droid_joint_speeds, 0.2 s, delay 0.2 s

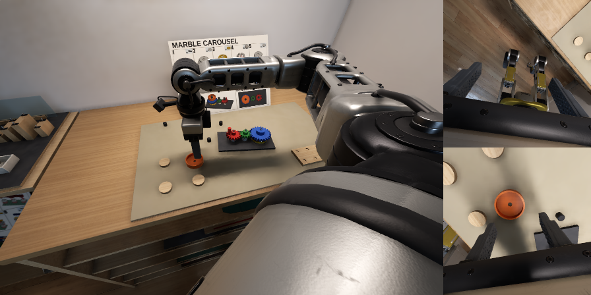R joints 81 62 -84 115 -95 91 4, 396 -261 876, 0 -1 -100, 75 -66 1, 69. L joints 122 40 -82 114 125 -105 80, 317 129 1114, 0 0 -100, 0 -100 0, 110. Torso joints 355. Base. Head -46 46. Camera 97 -58 1230, 49 -50 -72, -72 -70 0

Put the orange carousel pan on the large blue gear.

[0.01, -0.02, 0.00, -0.01, 0.00, 0.01, 0.01, 0.37, 0.00, 0.00, 0.00, 0.00, 0.00, 0.00, 0.00, 0.00, 0.000, 0.000, 0.000, 0.00, 0.00, 0.00]
